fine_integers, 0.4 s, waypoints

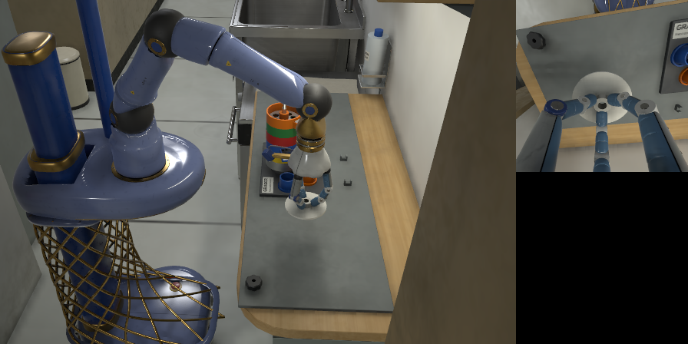R 509 -228 1007, 1 -1 -100, 60 80 0, 19, tips 0 -18 146, 16 9 146, -15 8 146. Base. Camera 437 -1105 1742, -4 80 -60, 100 5 0
50869,-22825,100676,9946,29706,-111,1892,0,-1767,14604,1573,872,14636,-1466,803,14634,0,0,0

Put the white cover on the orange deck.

49391,-13433,105561,9912,29823,89,436,0,-499,14024,-123,-113,13673,106,20,13763,0,-39,0
